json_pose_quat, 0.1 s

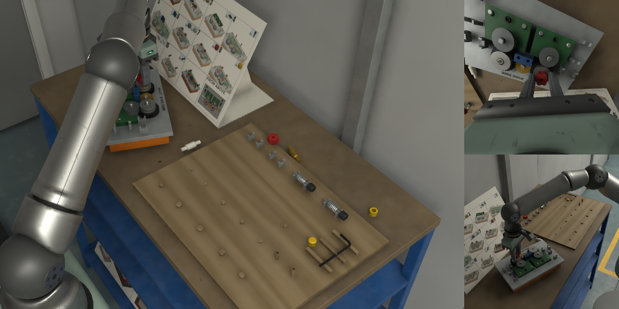R 523 444 97, -1 0 -100, -2 100 0, 27. Base. Camera -39 -680 1040, 43 56 -71, 80 -61 0
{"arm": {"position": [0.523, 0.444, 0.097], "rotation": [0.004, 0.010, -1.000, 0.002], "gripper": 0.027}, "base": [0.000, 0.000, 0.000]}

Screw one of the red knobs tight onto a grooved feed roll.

{"arm": {"position": [0.524, 0.445, 0.096], "rotation": [0.001, -0.244, -0.970, 0.004], "gripper": 0.016}}
